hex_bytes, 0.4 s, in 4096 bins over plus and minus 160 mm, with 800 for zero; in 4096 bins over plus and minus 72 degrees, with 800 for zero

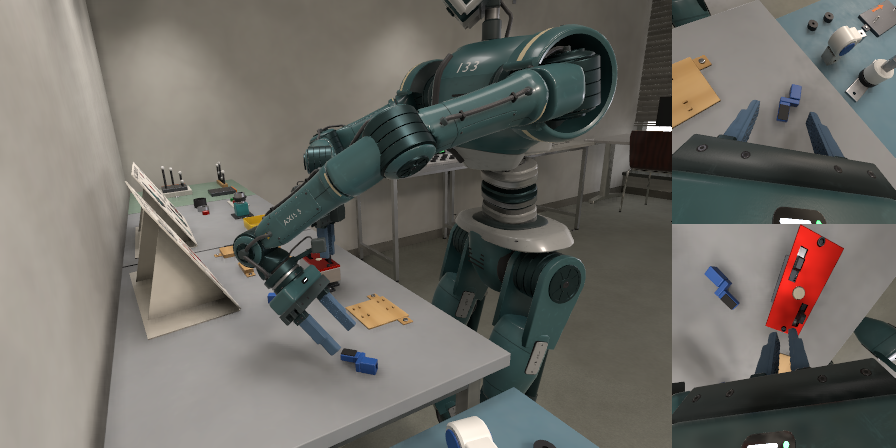R -41 318 855, 0 100 0, 49 0 87, 14. L -18 371 590, 65 71 -26, -37 0 -93, 66. Base. Camera 421, -2 28 96, 100 7 0

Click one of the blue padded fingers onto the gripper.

8317BC77E80880F7C9B53800800800800800800669800800800
